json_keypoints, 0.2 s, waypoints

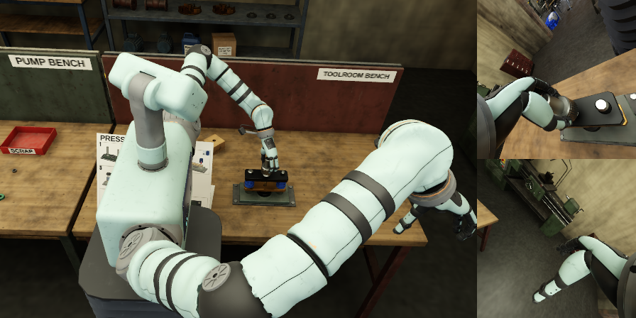R 507 -240 616, 0 0 -100, 100 0 0, 81, tips 13 -10 103, 18 89 104, 3 90 105. L 323 385 162, 0 1 -100, -50 86 1, 37, tips 13 -13 104, 19 -63 105, 4 -62 106. Base. Camera 176 -603 1083, 3 74 -67, 100 0 4
{"right": {"points": [507.3, -240.2, 735.8, 457.2, -240.1, 615.7, 557.8, -240.0, 615.8], "thumb": [12.6, -10.3, 103.3], "index": [17.8, 89.0, 104.3], "middle": [3.4, 89.6, 105.3]}, "left": {"points": [322.8, 383.9, 282.1, 308.7, 409.6, 162.3, 337.3, 360.5, 161.9], "thumb": [13.0, -13.1, 104.4], "index": [18.6, -63.0, 105.2], "middle": [3.7, -61.9, 105.6]}, "base": [0.0, 0.0, 0.000]}

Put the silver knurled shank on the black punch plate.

{"right": {"points": [507.0, -240.6, 735.8, 456.9, -240.5, 615.7, 557.5, -240.5, 615.9]}, "left": {"points": [322.8, 383.1, 279.3, 312.6, 402.3, 159.5, 333.6, 366.1, 159.2], "thumb": [14.6, -38.2, 98.4], "index": [17.6, -46.5, 101.2], "middle": [3.2, -51.6, 102.1]}}
